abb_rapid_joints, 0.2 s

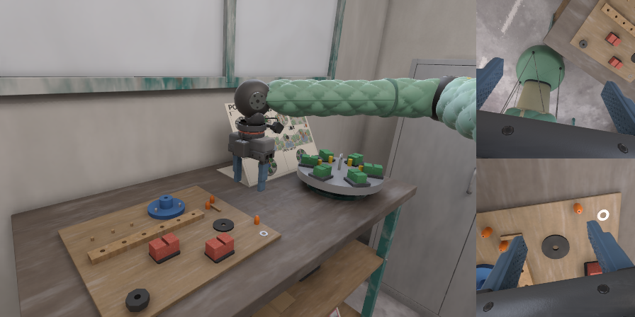R joints 87 91 -88 128 89 -89 143, 526 -510 116, -1 0 -100, -97 26 1, 68. L joints 118 25 -80 98 -61 107 -100, 638 -24 531, 0 0 -100, 0 -100 0, 110. Torso joints 639. Camera 272 71 401, 42 -84 -33, -89 -46 4
T_ROB_R: MoveAbsJ [86.9,90.5,-88.0,128.5,89.1,-89.1,142.8], vmax, fine, tool0;
T_ROB_R: g_MoveTo 67.8;
T_ROB_L: MoveAbsJ [118.0,25.3,-79.7,98.4,-60.8,106.7,-100.2], vmax, fine, tool0;
T_ROB_L: g_MoveTo 110.0;
Set_torso [639.4];

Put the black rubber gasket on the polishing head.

T_ROB_R: MoveAbsJ [85.2,85.0,-87.9,128.8,87.4,-87.9,147.7], vmax, fine, tool0;
T_ROB_L: MoveAbsJ [118.1,25.3,-79.7,98.4,-60.7,106.7,-100.1], vmax, fine, tool0;
